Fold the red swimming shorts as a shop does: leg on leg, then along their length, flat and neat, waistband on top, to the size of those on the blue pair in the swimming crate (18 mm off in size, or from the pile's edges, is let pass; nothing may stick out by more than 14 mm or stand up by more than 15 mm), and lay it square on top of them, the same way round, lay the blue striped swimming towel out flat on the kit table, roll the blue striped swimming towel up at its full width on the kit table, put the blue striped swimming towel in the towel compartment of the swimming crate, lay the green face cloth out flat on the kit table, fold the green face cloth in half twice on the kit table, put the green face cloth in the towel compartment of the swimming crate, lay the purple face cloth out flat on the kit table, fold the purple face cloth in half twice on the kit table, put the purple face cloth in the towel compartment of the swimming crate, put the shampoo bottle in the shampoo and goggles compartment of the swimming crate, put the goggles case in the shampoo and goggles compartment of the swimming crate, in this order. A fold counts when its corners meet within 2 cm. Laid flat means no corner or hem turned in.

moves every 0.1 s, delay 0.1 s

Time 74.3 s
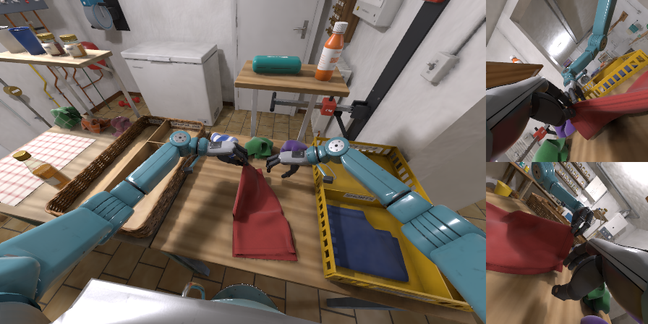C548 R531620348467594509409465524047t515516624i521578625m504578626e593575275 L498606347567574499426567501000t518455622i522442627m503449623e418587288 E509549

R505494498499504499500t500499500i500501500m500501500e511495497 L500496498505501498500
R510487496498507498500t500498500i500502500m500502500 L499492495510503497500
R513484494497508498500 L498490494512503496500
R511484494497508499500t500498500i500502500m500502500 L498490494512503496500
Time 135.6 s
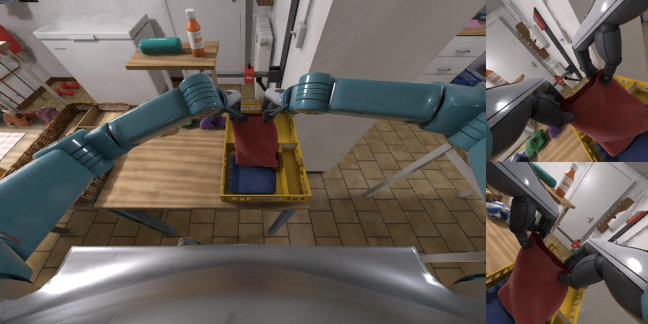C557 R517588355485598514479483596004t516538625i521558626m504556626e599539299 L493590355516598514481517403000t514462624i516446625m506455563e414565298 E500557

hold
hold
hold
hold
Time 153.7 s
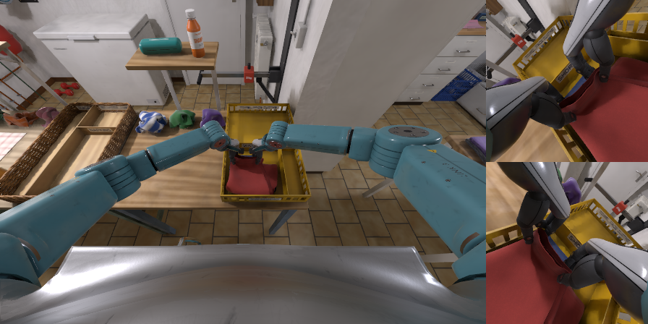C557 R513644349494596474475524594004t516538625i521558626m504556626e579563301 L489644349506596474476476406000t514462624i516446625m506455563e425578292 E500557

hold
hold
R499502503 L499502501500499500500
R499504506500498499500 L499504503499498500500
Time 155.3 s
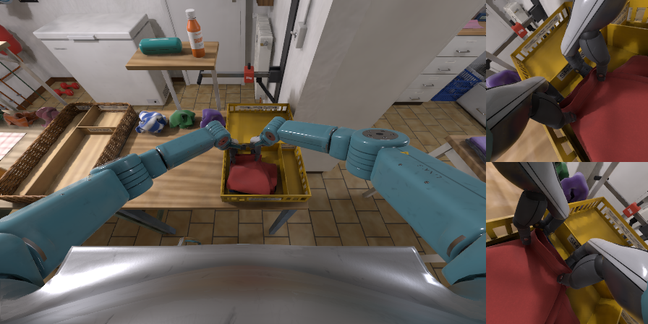C557 R513649357497595470467527590004t516538625i521558626m504556626e568565302 L489649353508595471484472405000t514462624i516446625m506455563e431578293 E500557

hold
R500490489501501500500e516490502 L500491489502501500500e484499499
R501479477503502500500 L500481479503502499500
R502474472504503501500 L500476475503502499500
R501475473503503501500 L501476475503502499500
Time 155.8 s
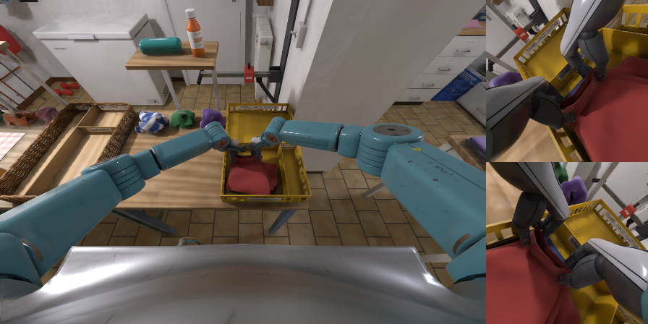C557 R513645352497596473468525591003t516538625i521558626m504556626e575562303 L489645349508596473482475405000t514462624i516446625m506455563e425578292 E500557

R501476475502503501500 L501476478503503500500
R501475477502504501500 L500477480503503500500
R501474479503504501500 L500476482503503499500
R501475480503503501500 L501476483503502499500
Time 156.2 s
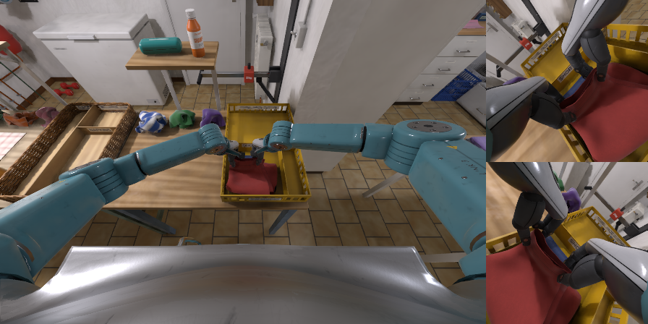C557 R513634342494597478473520594003t516538625i521558626m504556626e586558301 L489635339508597478479480404000t514462624i516446625m506455563e416578290 E500557

R501475481503502501500 L501476484503501499500
R501475483504501501500e512489498 L500476485503500499500
R500475484504500501500 L500475485504500499500
R500475484504500500500 L500475486504500500500
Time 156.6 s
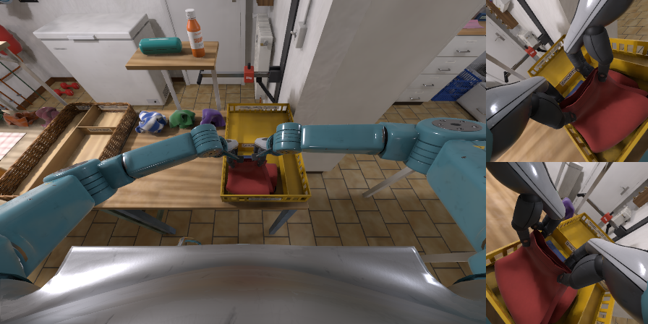C557 R514623334491598484476514596003t516538625i521558626m504556626e593555299 L490624333509598483477486404000t514462624i516446625m506455563e411577288 E500557

R501475485504500500500 L501475488504499500500
R501474488504500501500 L501475490504499499500e495493503
R501474491504501501500 L500475492504500499500
R501475494504501501500 L500475495504500499500
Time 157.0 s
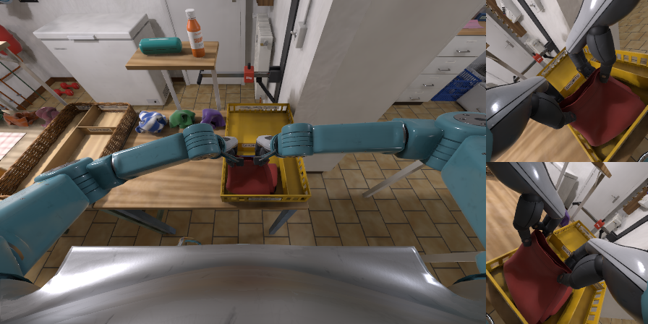C557 R514613328490599490476507597003t516538625i521558626m504556626e597551298 L490613328510599490478493403000t514462624i516446625m506455563e409575289 E500557

R501475498504500501500 L501475499504499499500
R501474503504500501500 L502475503504499499500
R502474508504501501500e503484502 L503475508504500499500
R502474511504501501500 L503474511504500499500
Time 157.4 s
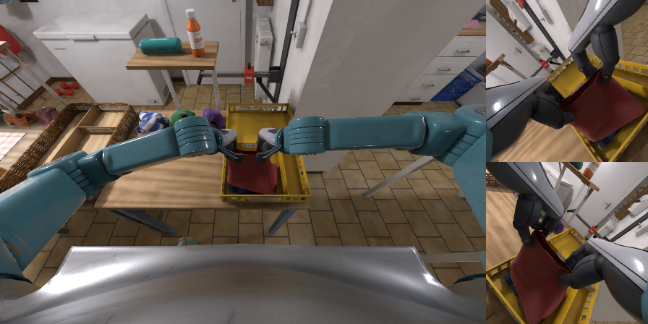C557 R514600328488599498477500597003t516538625i521558626m504556626e599545298 L490602328512599497478500402000t514462624i516446625m506455563e409571291 E500557

R503474514504500501500 L502474514505499499500
R503474516505500501500 L503475516505499499500
R504475517505501501500 L503476517505500499500
R504476516504501501500 L503476517504500499500
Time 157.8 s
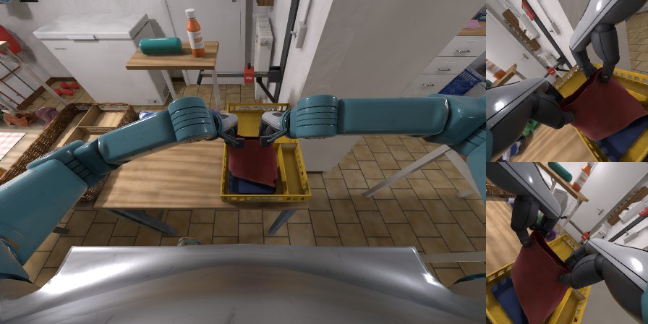C557 R515591333487599503477494597003t516538625i521558626m504556626e601541298 L491592333513599503479506402000t514462624i516446625m506455563e410568294 E500557

R503475517503500501500 L503476517504499499500e505485510
R503474518503500501500 L503475517
R503474519503500500500 L504475518503500500500
R504475520503500500500 L504475520503500499500
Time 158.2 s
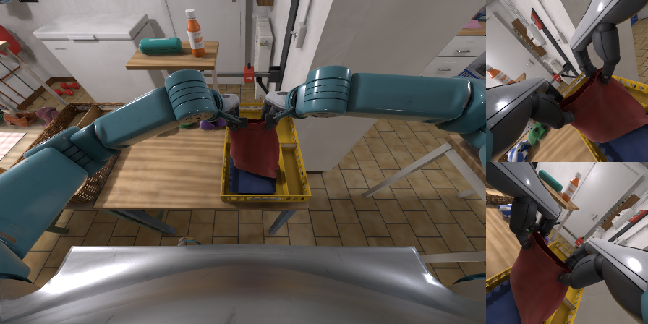C557 R517580341485599509478488597003t516538625i521558626m504556626e602536298 L493582341514599509480511403000t514462624i516446625m506455563e413562298 E500557

R503476520502501501500e500486501 L503477521503500499500
R504479520502501501500e499487501 L503480520
R504484518503500501500 L503484518502499500500
R504489517503500501500 L503490517503499499500
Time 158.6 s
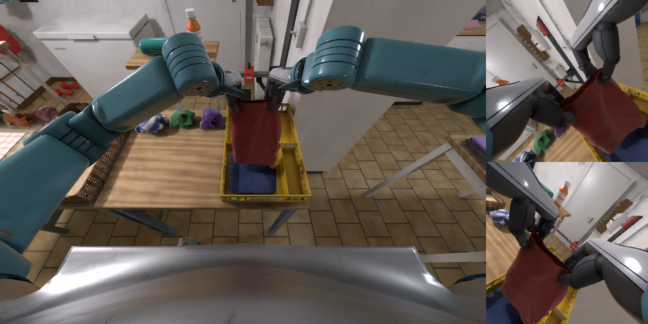C557 R518570349485598512479485597003t516538625i521558626m504556626e601530298 L494572349515598512480515403000t514462624i516446625m506455563e416556302 E500557

R504496516 L504497516
R503502515 L503502515
R503507512 L503507512
R503509509 L503509509
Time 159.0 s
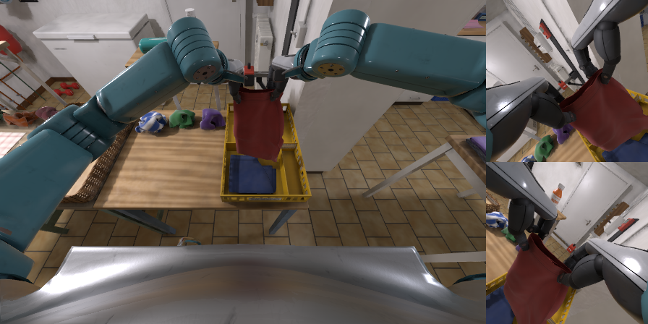C557 R520568357484598514479483596003t516538625i521558626m504556626e601531299 L496570357516598514481517403000t514462624i516446625m506455563e419555304 E500557

R502510505 L502511505
R501511503 L501512503
R500514501 L500514501
R500515500 L500515501500500500500
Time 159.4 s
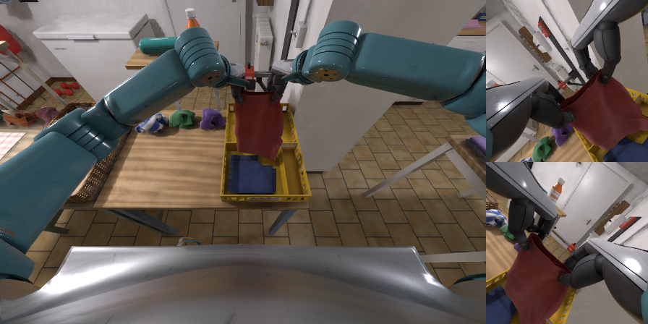C557 R520572359484598514479483596003t516538625i521558626m504556626e601533299 L496574359516598514481517403000t514462624i516446625m506455563e420557303 E500557

R499516498 L499516499
R498517496499500499500 L497517496499500500500e495505496
R496518493498500499500 L496518492498500500500
R494518490 L494518489
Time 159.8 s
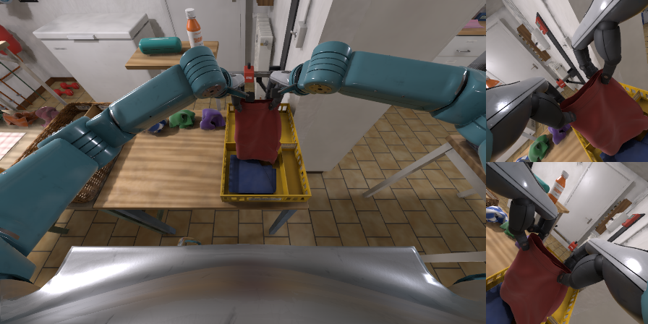C557 R520579359485598514479483596003t516538625i521558626m504556626e600536299 L496581358516598514481517403000t514462624i516446625m506455563e418560301 E500557

R493518487498500500500e499507500 L493519487498501501500
R494518485e499505500 L494518485
R494517482498499499500 L495517482498500501500
R495517478497499499500 L495516479497500501500
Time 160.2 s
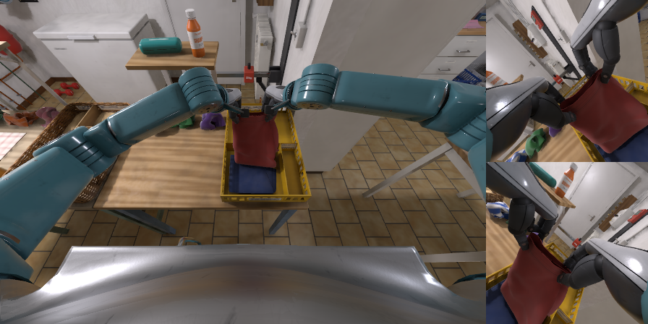C557 R518587353485598511479486597003t516538625i521558626m504556626e599540299 L493589353515598511480514403000t514462624i516446625m506455563e415564298 E500557

R495516473497500500500 L495516475497500501500
R495516470497500500500 L495517472496500501500
R496515469496499499500 L496515470496501500500
R497514470496499499500 L496514471497501501500
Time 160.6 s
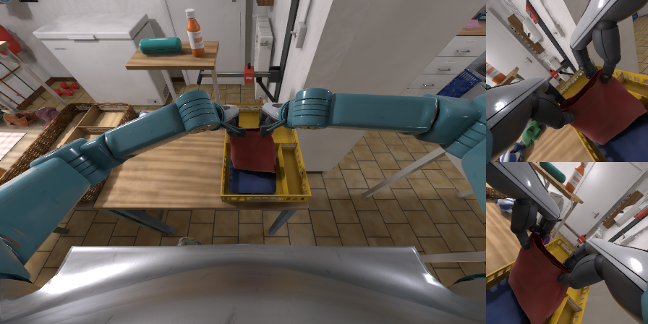C557 R515594342486599507478490597003t516538625i521558626m504556626e600544298 L491596343514599507480510403000t514462624i516446625m506455563e411568294 E500557

R498514472497500499500 L498514473497500501500
R498514473497500499500e499506499 L499514475496500501500e496506493
R498513474496499499500e499505500 L499513475496501501500e496505494
R498512474496499499500e499506499 L498513475496501501500e496507493
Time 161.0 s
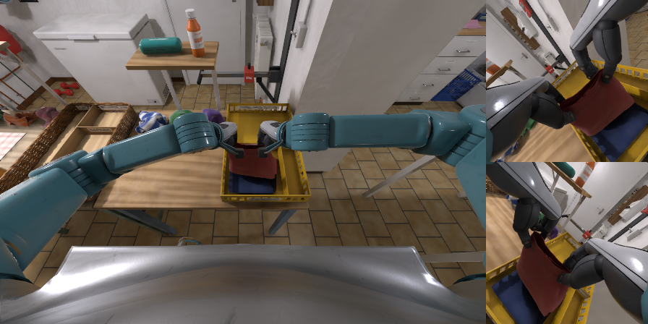C557 R515600330487599503478495597003t516538625i521558626m504556626e600548297 L490602331513599502479505402000t514462624i516446625m506455563e409572290 E500557

R499512475496500499500e499508499 L499512476496500501500e498508493
R499510476496500499500e498507499 L500510478496500501500e499506494
R499508477496499499500e498506499 L500508479496501501500
R499505479496499499500e499504500 L500505480497501501500
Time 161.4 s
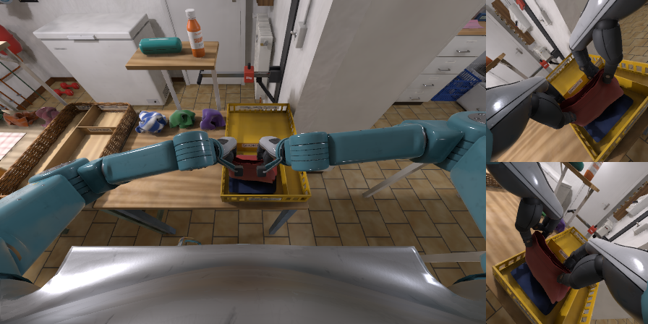C557 R514605319488599497477500597003t516538625i521558626m504556626e599551297 L490607320512599497478499402000t514462624i516446625m506455563e408575287 E500557

R500503481497500499500 L500503481497500501500
R500501482497500499500 L500501483497500501500
R500500484497499499500 L500499484497501501500
R500499485497499499500 L500499485497501501500
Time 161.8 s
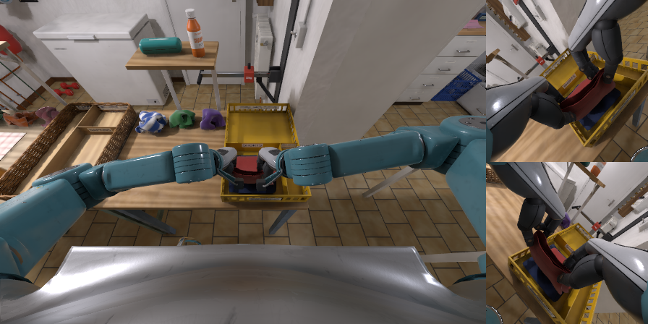C557 R514606310490599492477505597003t516538625i521558626m504556626e598552297 L490608312511599492478495403000t514462624i516446625m506455563e408577286 E500557

R500499485497500499500 L501500486496500501500
R500499486497500500500 L500500487496500501500
R500498488497500500500 L500499488
R500498489497499499500 L500498489498500500500
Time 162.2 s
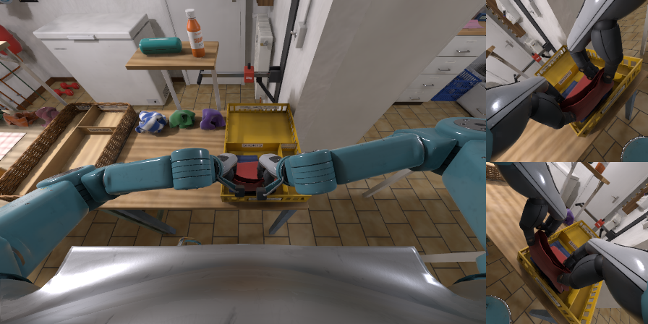C557 R514606304491599488476509597003t516538625i521558626m504556626e598553297 L490608306509599488477490403000t514462624i516446625m506455563e409578285 E500557

L500499493498500500500
R500499498499500500500
hold
hold
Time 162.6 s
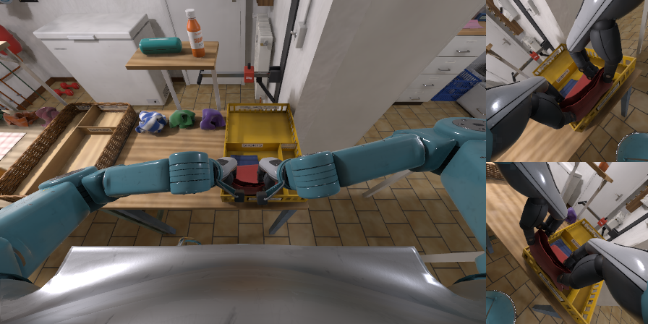C557 R514606301491599485476512596003t516538625i521558626m504556626e597553297 L490608303510598486477488403000t514462624i516446625m506455563e409579285 E500557

hold
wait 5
R500502510 L500502509
R499505519501500500500e502495501 L499504517
R499507524 L499505521501500500500
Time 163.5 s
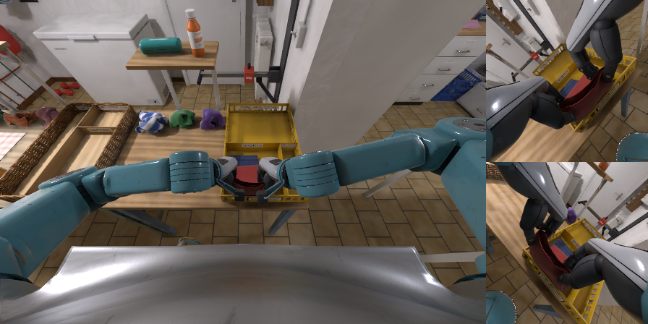C557 R514606303491599485476512596003t516538625i521558626m504556626e598553297 L490608304509598485477488403000t514462624i516446625m506455563e409579285 E500557

R499508523 L499506521
R500509523 L499508520
R500510522 L500509520e498496502
R500511522501500501500 L500510520e499496503
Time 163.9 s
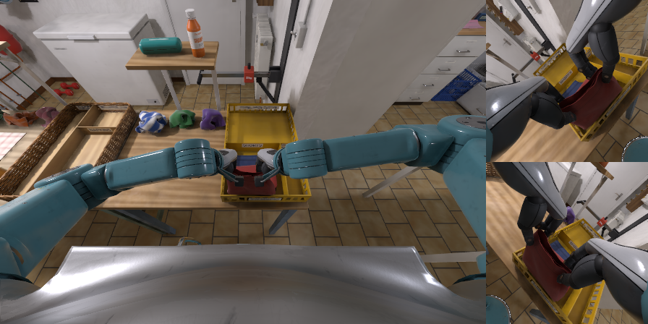C557 R514609312491599486476512596003t516538625i521558626m504556626e598552297 L490611313509599486477489403000t514462624i516446625m506455563e408578286 E500557

R500512522 L499511520501500500500
R500514522500500500500 L499512519500500500500
R499516522499499499500 L500514520499499500500
R499518521498499499500 L500517520498499500500
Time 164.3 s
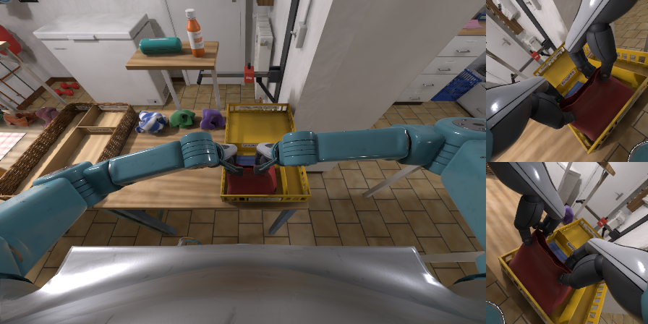C557 R514615322491599486475511596003t516538625i521558626m504556626e597554297 L489616321509599486477489403000t514462624i516446625m506455563e408577287 E500557

R500520521498499500500e493503503 L500519520498499500500
R500521521498498500500e492503503 L499520520498499500500
R500522521e491505503 L499521519498499501500
R500521520498499500500 L500521518498499501500
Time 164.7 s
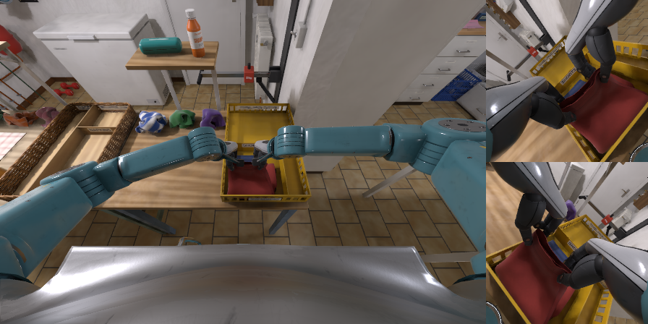C557 R513624332492598482473515595003t516538625i521558626m504556626e592556299 L489625331509598483479485403000t514462624i516446625m506455563e412578288 E500557

R500520519498499500500 L500519518498499500500
R500519519498498499500 L500517518498499500500
R500518518 L499517517
R499517518498499500500 L500517516498499500500
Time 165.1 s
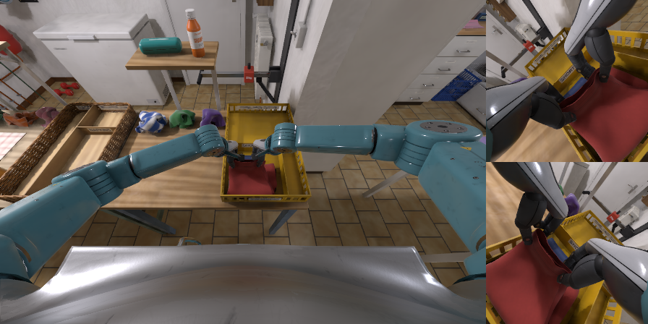C557 R513632339493598479471518594003t516538625i521558626m504556626e589558300 L489632337508598480480482404000t514462624i516446625m506455563e415578289 E500557

R499516517498499500500 L499516515
R499516517498499499500 L500515515498499500500
R499516516498499499500 L499515514498499501500
R500515516498499499500 L500515514498500501500
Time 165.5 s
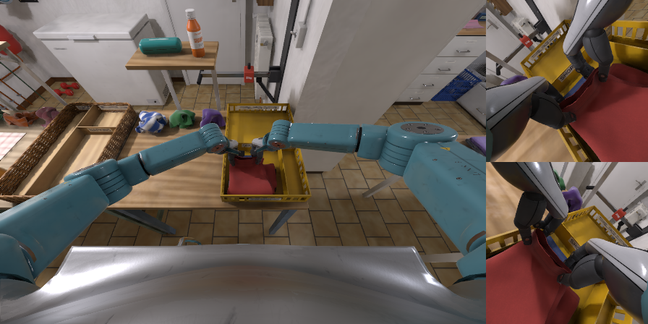C557 R513640347495597475470522593003t516538625i521558626m504556626e580561302 L489640345508597476481478404000t514462624i516446625m506455563e421579291 E500557

R500514515499499500500 L499515514498500500500
R499514515499499500500 L499514513498499500500
R498513513498499499500 L500512511
R499508508 L500507507499499500500
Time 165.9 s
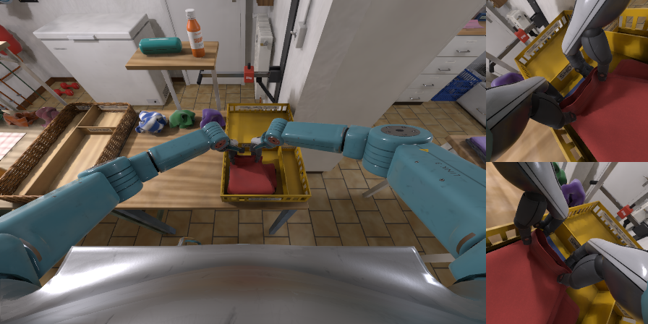C557 R513645353496596473469524592003t516538625i521558626m504556626e575563302 L489645350508596473482475405000t514462624i516446625m506455563e426579292 E500557

R500503503 L500502503
hold
L500500500
R500500501
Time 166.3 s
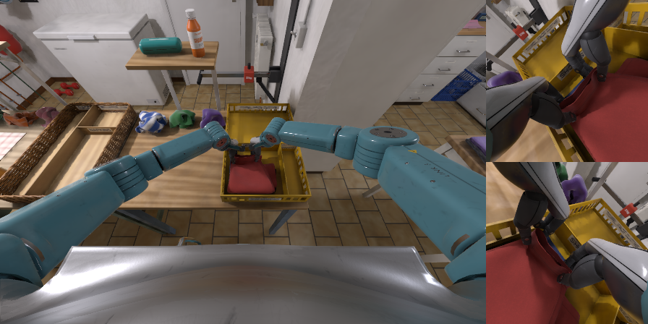C557 R512647355497596472468526591003t516538625i521558626m504556626e572564302 L489647351508596472483474405000t514462624i516446625m506455563e428579293 E500557

R500502503 L500502502
R501504504 L500504503
R501504503 L500504504
R501503503501500500500 L500503503501500500500t504475489
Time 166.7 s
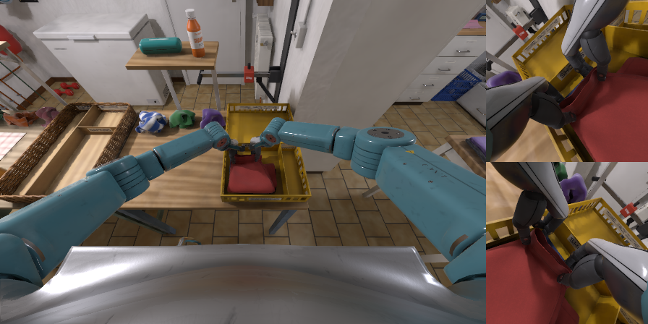C557 R513648356497596472469526591003t516538625i521558626m504556626e571565302 L489648352508596472483474405000t514462624i516446625m506455563e429579293 E500557

R500501501504500501500t499501499i500499499m500500499 L500501502504501500500t503481493i503517493m500500502
R501500500508500503500t499500499e512498499 L500500500508501499500t502493498i501505498m500501504
R502499498509500503500t499493500i500504500m500507500 L500499499510501498500t501507500i499491500m500503508
R502498498510500503500t499497500i500500499m500502500 L500499498510501498500t501502500i499496500m500501509e486504493
